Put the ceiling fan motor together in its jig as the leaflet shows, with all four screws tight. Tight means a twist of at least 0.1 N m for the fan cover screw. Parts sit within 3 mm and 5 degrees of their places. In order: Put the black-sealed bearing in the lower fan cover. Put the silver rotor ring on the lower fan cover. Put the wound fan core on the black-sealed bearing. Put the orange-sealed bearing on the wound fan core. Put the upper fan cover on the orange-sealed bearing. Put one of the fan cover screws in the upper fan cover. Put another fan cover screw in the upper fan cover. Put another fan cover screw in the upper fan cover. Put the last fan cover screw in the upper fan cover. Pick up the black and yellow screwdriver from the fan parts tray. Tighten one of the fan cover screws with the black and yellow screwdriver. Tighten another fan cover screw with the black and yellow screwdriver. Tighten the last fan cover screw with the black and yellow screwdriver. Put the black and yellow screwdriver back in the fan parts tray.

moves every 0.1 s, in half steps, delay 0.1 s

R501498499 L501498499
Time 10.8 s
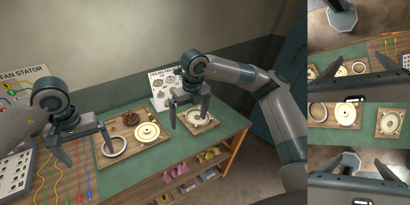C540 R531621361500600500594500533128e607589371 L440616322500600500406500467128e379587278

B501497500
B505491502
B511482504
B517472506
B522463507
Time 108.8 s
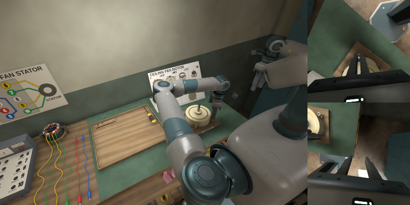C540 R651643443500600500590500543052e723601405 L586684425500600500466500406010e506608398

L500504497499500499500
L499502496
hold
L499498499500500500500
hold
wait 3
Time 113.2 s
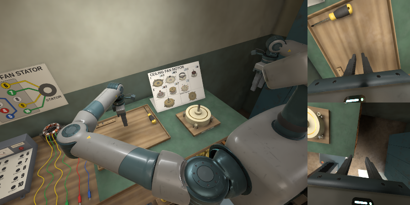C540 R651643443500600500590500543052e723601405 L441677417501600500526499403022e427605332

L372510548501484504500
L372510551501484504500
L376508552501484504500
L389508548503486503500
L404506543503488503500
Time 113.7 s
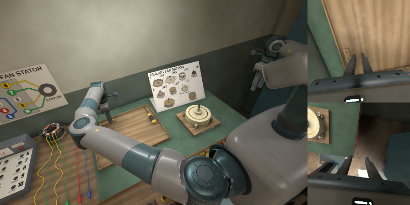C540 R651643443500600500590500543052e723601405 L413680427501600499537499407022e431607342

L421506535503490503500
L437504529
L458502520500496503500
L478500512
hold
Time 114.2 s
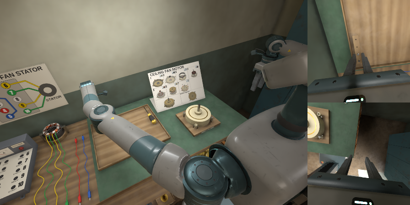C540 R651643443500600500590500543052e723601405 L398681433501600500543499410022e443609361

hold
hold
L503498497501500501500
hold
hold
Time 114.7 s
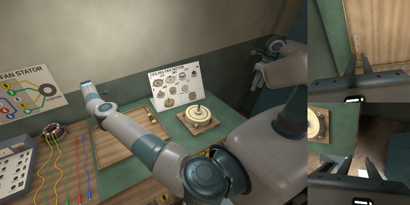C540 R651643443500600500590500543052e723601405 L398681434500600500543500410022e447609364

hold
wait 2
L503498494
L504498493
L504498493
L504498493
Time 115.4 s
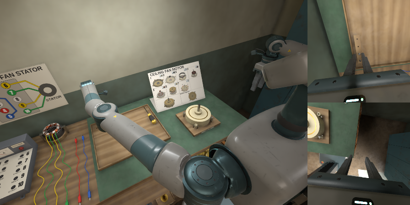C540 R651644443500600500590500543052e723601405 L398681434500600500543500410022e446609363

hold
hold
hold
L502512496
L500528494
L500546494
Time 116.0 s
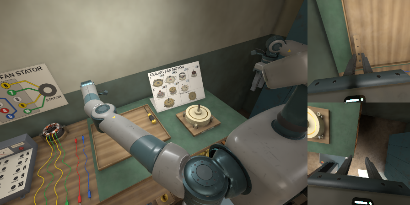C540 R651643443500600500590500543052e723601405 L398682434500600500543500410022e445609362

L500552494
L502544496
L502528496
L503512497
hold
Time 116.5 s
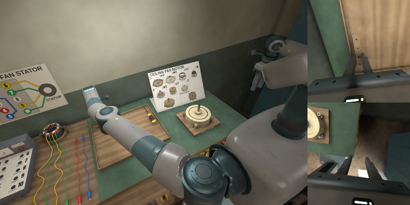C540 R651644443500600500590500543052e723601405 L398691434500600500543500410022e447614364

hold
hold
L503498494500500500478
hold
hold
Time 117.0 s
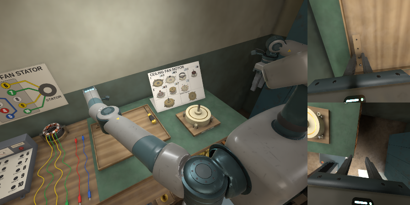C540 R651643443500600500590500543052e723601405 L398692434500600500543500410019e447615365

L500498494
L500496494
L502486496
L503470494
L506444495
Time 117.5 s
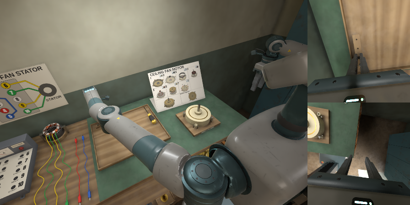C540 R651644443500600500590500543052e723601405 L398691434500600500543500410010e448615365

L512426495
L535430500501496499500
L562446502501492499500
L588464506500488497500
L609478508500486497500
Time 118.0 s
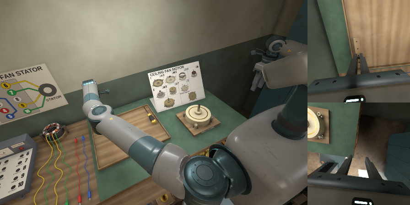C540 R651643443500600500590500543052e723601405 L403679435499600500545501410010e441608358

L623486511500484497500e486486483
L631490512499484499500
L633490513499484499500
L635492513500482497500
L634494515500482497500
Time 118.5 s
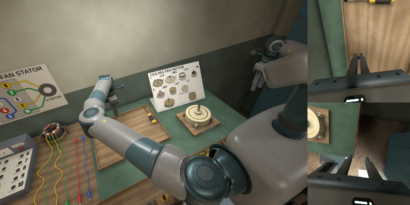C540 R651643443500600500590500543052e723600405 L428675438499600500554500416010e437604353

L633494513500482497500
L633492513500484497500
L633492513500484500500
L633490513500484500500
L631490515500484500500
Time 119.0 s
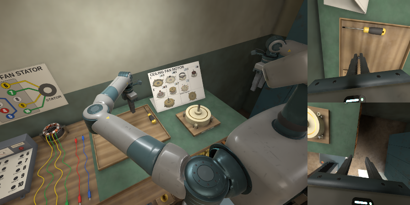C540 R651644443500600500590500543052e723601405 L457674441500600500565500424010e441603357

L630490513500482497500e542492548
L630492513500482497500
L630492513501482499500
L633492513500484500500
L631492512500484500500
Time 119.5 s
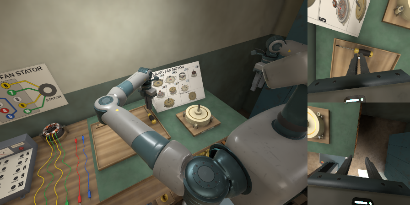C540 R651644443500600500590500543052e723601405 L485673445500600500574500433010e449602367

L631492512499484499500
L630492513501484499500
L630490513501484499500
L630490513501484499500
L630490513501482499500
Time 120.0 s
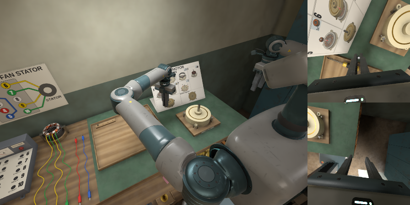C540 R651644443500600500590500543052e723601405 L513671449500600500582500443010e464601380

L631492515501482499500
L631492515501482499500
L630492513500484500500
L630490513500484500500
L631490512500484500500
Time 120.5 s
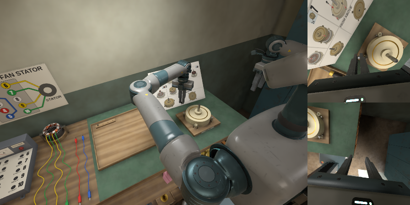C540 R651644443500600500590500543052e723601405 L542670453500600500589500454010e483600391

L631492512501484499500
L620506511501484499500
L593530509503488500500
L561550504503492500500
L528556501
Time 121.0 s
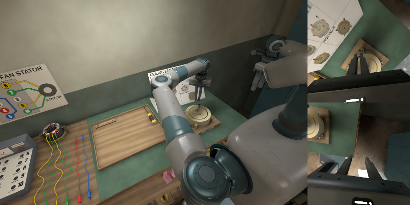C540 R651644443500600500590500543052e723601405 L569671456500600499594500465010e506601398

L510546499
hold
L500510497
hold
hold
